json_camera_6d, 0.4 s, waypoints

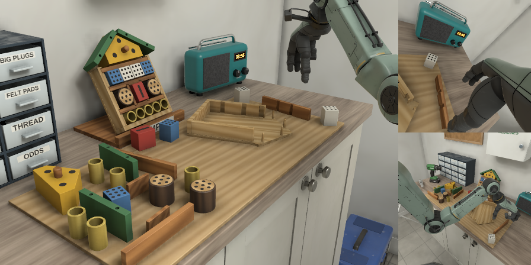R 290 -178 1213, 0 92 39, -6 -39 92, 96, tips 20 -2 149, 30 111 150, 8 115 150, -14 48 80. Base. Camera 469, 0 -92 -40
{"arm": {"position": [0.290, -0.178, 1.213], "rotation": [-0.998, 0.022, -0.055, -0.059, -0.394, 0.917], "gripper": 0.096, "thumb": [0.020, -0.002, 0.149], "index": [0.030, 0.111, 0.150], "middle": [0.008, 0.115, 0.150], "ring": [-0.014, 0.048, 0.080]}, "base": [0.000, 0.000, 0.000]}

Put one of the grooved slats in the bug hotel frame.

{"arm": {"position": [0.280, -0.162, 1.231], "rotation": [-0.932, -0.143, 0.332, 0.362, -0.373, 0.855], "gripper": 0.064, "thumb": [0.020, 0.015, 0.149], "index": [0.030, 0.094, 0.150], "middle": [0.008, 0.097, 0.150], "ring": [-0.014, 0.048, 0.080]}, "base": [0.000, 0.000, 0.000]}
